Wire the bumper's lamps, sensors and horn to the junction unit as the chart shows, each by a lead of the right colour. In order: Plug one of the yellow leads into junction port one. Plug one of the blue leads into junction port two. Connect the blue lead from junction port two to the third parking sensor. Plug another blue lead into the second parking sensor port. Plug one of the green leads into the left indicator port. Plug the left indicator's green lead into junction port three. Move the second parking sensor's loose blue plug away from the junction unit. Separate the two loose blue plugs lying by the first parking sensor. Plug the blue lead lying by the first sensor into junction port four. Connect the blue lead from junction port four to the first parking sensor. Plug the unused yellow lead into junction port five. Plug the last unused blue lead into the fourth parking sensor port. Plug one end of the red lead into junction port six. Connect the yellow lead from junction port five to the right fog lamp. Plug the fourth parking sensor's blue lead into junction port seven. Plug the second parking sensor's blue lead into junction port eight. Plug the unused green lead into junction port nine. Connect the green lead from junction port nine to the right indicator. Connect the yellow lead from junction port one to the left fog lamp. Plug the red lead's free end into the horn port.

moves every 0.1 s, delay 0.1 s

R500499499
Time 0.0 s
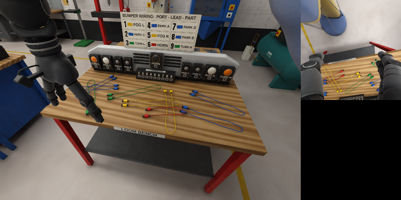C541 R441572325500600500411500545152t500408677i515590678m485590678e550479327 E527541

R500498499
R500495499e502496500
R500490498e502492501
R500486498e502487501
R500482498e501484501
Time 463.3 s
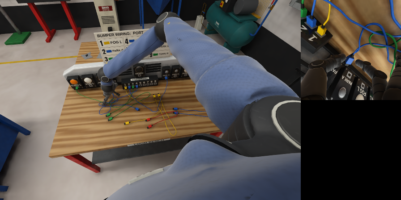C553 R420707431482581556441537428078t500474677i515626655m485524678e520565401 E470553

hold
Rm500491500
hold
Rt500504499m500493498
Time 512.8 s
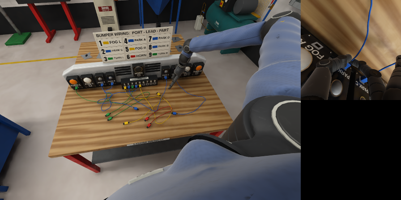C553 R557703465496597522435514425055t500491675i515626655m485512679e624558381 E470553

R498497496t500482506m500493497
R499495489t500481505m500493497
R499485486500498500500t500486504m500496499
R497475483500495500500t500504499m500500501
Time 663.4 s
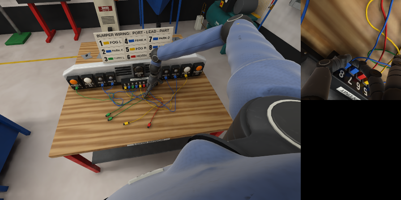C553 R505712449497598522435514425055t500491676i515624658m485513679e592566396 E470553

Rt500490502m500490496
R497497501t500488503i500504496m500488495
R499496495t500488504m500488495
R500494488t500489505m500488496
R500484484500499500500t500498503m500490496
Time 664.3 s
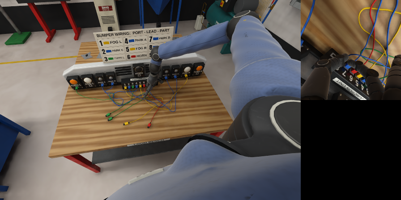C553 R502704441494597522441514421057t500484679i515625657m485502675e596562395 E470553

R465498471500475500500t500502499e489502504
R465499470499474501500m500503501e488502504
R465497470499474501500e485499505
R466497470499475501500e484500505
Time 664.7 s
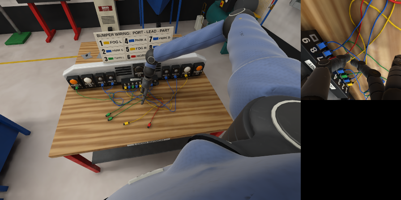C553 R488703429486597518473514405057t500488677i515625657m485509677e592561397 E470553

R465498469499474501500e482499506
R466499470499474501500e479500506
R465499471499474501500e477501506
R464499471499475501500e474501506
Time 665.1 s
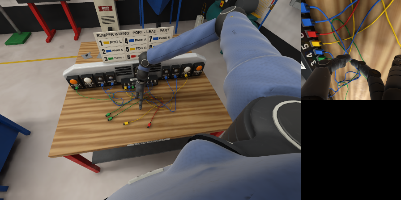C553 R473703416480597510511513401057t500488677i515625657m485510678e583560400 E470553

R465501470499475501500e471502506
R465501470499474501500e468500506
R465502470499474501500
R465502471499474500500
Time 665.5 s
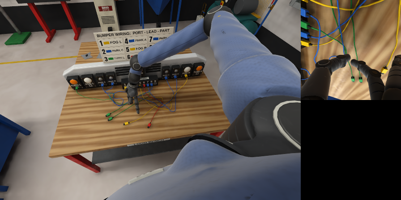C553 R458704404477597501547512413057t500488677i515625657m485510678e570560402 E470553

R465503471499475500500
R464503470499475500500
R465503470499474500500e454500501
R466503472499475500500e453498500
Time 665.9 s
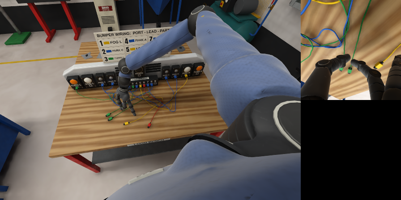C553 R444706391478597490576511436057t500488677i515625657m485510678e553561404 E470553

R468502473499477500500
R475502478499482500500
R482500485500488500500
R492500491500494500500
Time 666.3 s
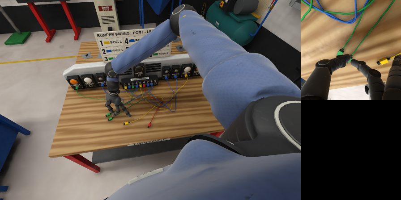C553 R431707381483597482593510465057t500488677i515625657m485510678e535560403 E470553

hold
hold
R499499499500500500500
R499499499t500488500m500509500
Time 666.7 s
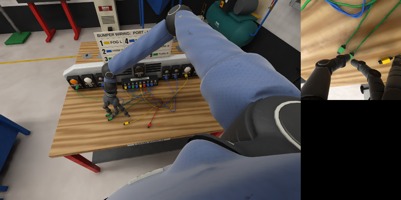C553 R429708379484597481595510470057t500488677i515625657m485510678e532560403 E470553

hold
Rm500509500
Rm500507501
hold
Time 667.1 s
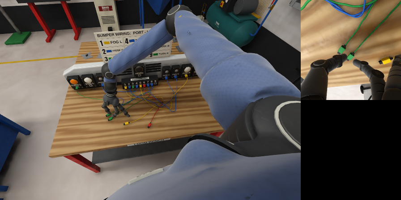C553 R429708379484597481595510470072t500477677i515625656m485518678e531560403 E470553

Rm500503500
hold
hold
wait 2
R507506501
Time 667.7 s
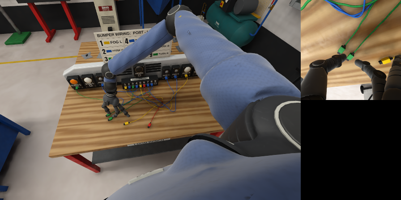C553 R429708379484597481595510470075t500476677i515625656m485523678e531560403 E470553

R513514503
R511517502500499500500
R503514499
R495508495i500502498
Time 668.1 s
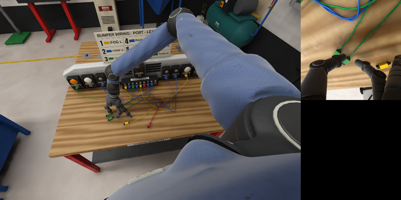C553 R433713380484597481595510471075t500476677i515625656m485523678e533563403 E470553

R491503492
R490500490
R492500491
R496500495e493501499
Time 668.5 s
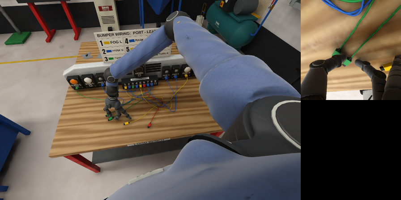C553 R430716377484597481595510471075t500476677i515625657m485523678e530565402 E470553

R499500498
Rm500500501
hold
Rt500508500m500499501
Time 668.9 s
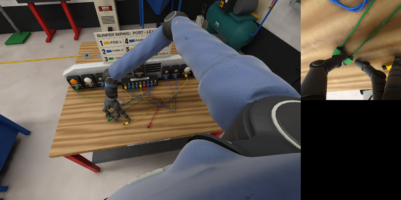C553 R429716377484597481595510471075t500476677i515625657m485522678e529565402 E470553

Rm500492501
hold
Rt500505500m500492501
Rt500505499m500491500
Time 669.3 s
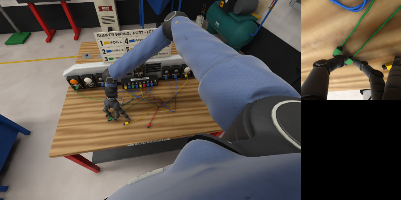C553 R429716377485597481595510471066t500482677i515625657m485517679e529565402 E470553

Rt500507499m500490499
Rt500508498m500488497
Rt500509497m500488495
Rt500509495m500491496
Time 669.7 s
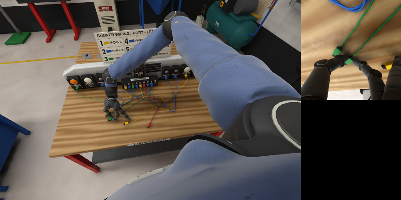C553 R429716377485597481595509471065t500483678i515625657m485516680e528565403 E470553

Rt500510493m500493496
Rt500509494m500494497
Rt500508494m500493496
Rt500507496m500491496
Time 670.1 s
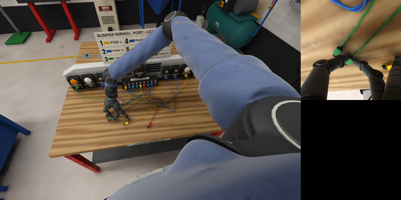C553 R429716377485597481595510471064t500485675i515625657m485517679e529565402 E470553

R500498498t500506499m500488495
R500490498t500506501m500486495
R500481499
R500475499
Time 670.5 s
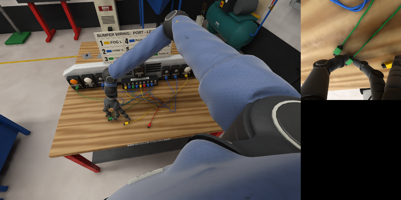C553 R429714376484597481595510471064t500484677i515625657m485517678e529564402 E470553

R499475499
R499484498
hold
hold
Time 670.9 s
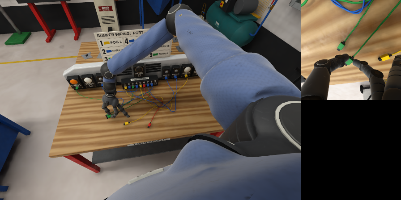C553 R429706376484597481595510471064t500484678i515625657m485516678e531559403 E470553

hold
hold
hold
R508498503500505500500
R516497509500511500500
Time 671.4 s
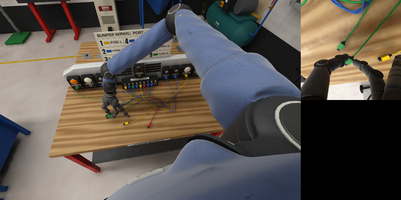C553 R429706376484597481595510471064t500484678i515625657m485516678e531559403 E470553

R526497514501517500500e535502502
R532497518501520500500e542500502
R536497519501523501500
R537497520501524501500
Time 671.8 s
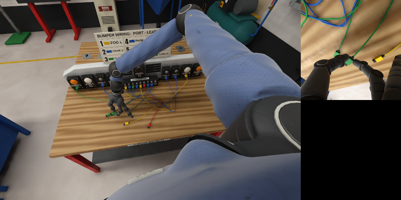C553 R439705382481597486586510451064t500483678i515625657m485516678e545559404 E470553

R537495521501524500500
R537497520501524499500e544503495
R537498520502524499500e542502494
R536497520502524500500e539501493
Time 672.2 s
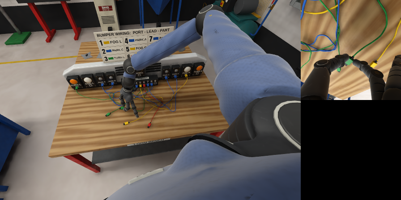C553 R454704392477597495563511423064t500483678i515625657m485516678e565560403 E470553

R537498521501524500500e537499493
R537497521501524500500e535500492
R537497521501525499500
R537497521501525499500
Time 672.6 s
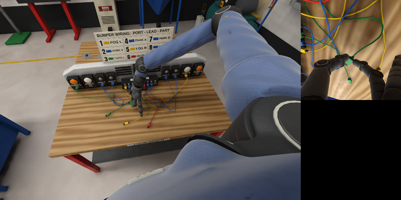C553 R470704402477597505532513406064t500483678i515625657m485516678e582560400 E470553

R536498521501524499500
R537499520501524499500e525501491
R537499520502524498500e523500492
R536498520502524498500e519499493
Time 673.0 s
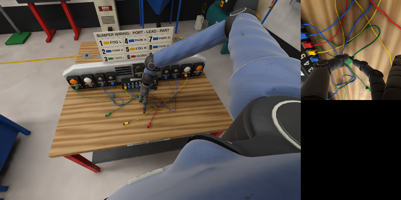C553 R486703412481597514496513401064t500483678i515625657m485516678e594560396 E470553

R536499520501524499500e517499493
R536498522501524499500e517499493
R536498521500524498500
R536499521500524498500
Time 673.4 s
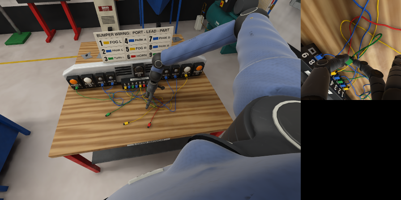C553 R502703421489597521462515409064t500483678i515625657m485516678e603559393 E470553

R534500521501523498500
R531500521501521498500
R521505522500515499500
R510510525500509499500e491505504
